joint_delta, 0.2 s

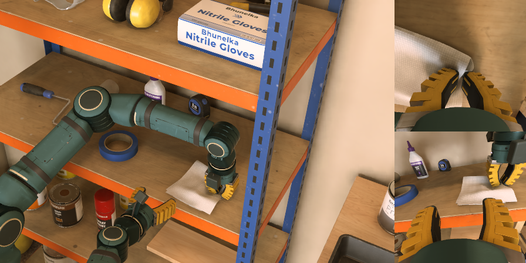R joints -13 84 63 97 10 -15 91, 344 447 994, -3 99 -15, 100 3 0, 62. L joints 83 46 83 83 -74 89 -93, 461 586 970, 0 14 -99, 100 -1 -1, 8. Torso joints 13. Camera 859 -380 2006, -35 70 -63, 88 47 4

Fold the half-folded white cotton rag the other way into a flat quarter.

R500500500500500500500498 L497489505489511510492499
